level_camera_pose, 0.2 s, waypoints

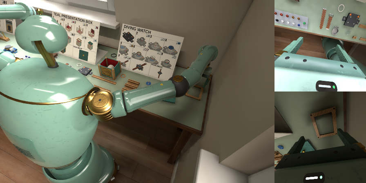R 362 661 653, -2 100 0, 89 2 -46, 110. L -562 540 811, 0 100 0, 91 0 -42, 110. Base. Camera 749, 1 76 65, 100 -2 0
R590665413498600500589502454110 L359635453500600500591500458110 B500500500

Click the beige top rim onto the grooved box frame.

R596676412500600500590500457110
